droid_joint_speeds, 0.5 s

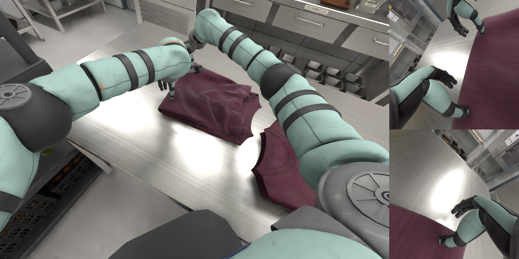R joints 76 46 -44 53 92 -76 17, 711 -266 45, -9 -4 -100, 92 37 -10, 52, tips 12 7 104, 18 71 105, 3 72 105. L joints 106 2 -84 48 91 -89 108, 589 -148 42, -10 -2 -99, -99 -14 10, 52, tips 12 -7 104, 18 -71 105, 3 -72 105. Torso joints 178. Base. Head -24 46. Camera 174 -35 461, 47 -28 -84, -40 -91 8

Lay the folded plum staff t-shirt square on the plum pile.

[-0.03, -0.02, -0.01, -0.02, -0.04, 0.04, 0.00, 0.35, 0.000, 0.000, 0.000, 0.000, 0.000, 0.000, 0.000, 0.000, 0.000, -0.04, -0.03, -0.02, -0.03, -0.05, 0.05, -0.01, 0.35, 0.000, 0.000, 0.000, 0.000, 0.000, 0.000, 0.000, 0.000, 0.000, 0.000, 0.000, 0.000, 0.000, 0.00, 0.00]
